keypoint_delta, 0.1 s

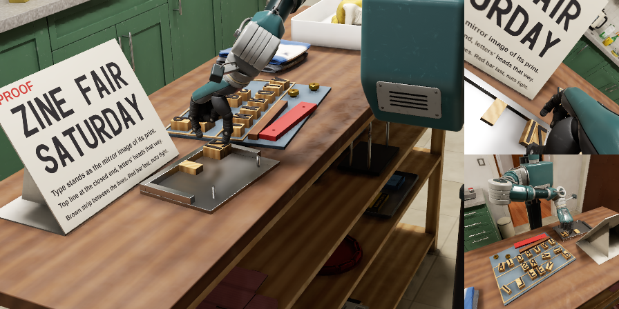R -68 608 1435, 0 100 0, -82 0 57, 32, tips 15 15 124, 15 79 125, 7 44 70, -10 42 61, -22 41 55. Base. Camera 664, -2 41 91, 100 5 0

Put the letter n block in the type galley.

R501486505497500502504500497t500500500i500499500m500500503r500500502l501498503 B500500500
